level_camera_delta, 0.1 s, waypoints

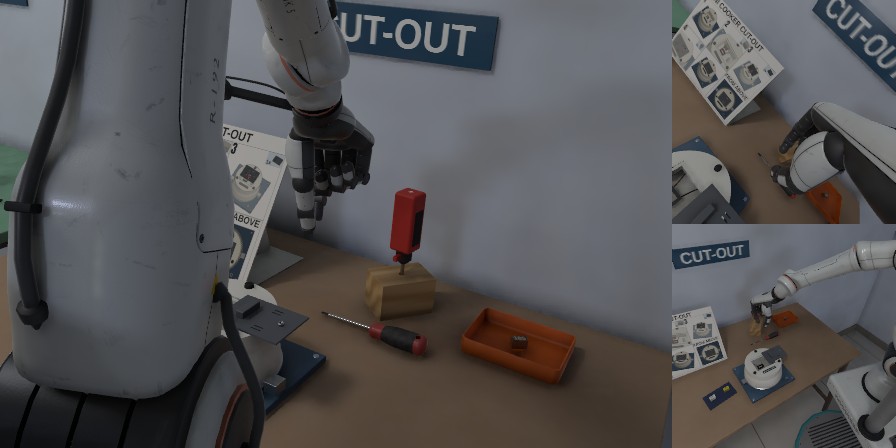R -15 359 869, 1 100 1, 24 -1 97, 12, tips 21 43 176, 22 90 178, 9 62 105, -14 57 93, -30 55 85. Base. Camera 590, 2 39 92, 100 -5 0

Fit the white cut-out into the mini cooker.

R421506508500504501501t500500500i500500500m500500500r500500500l500500500 B501500500
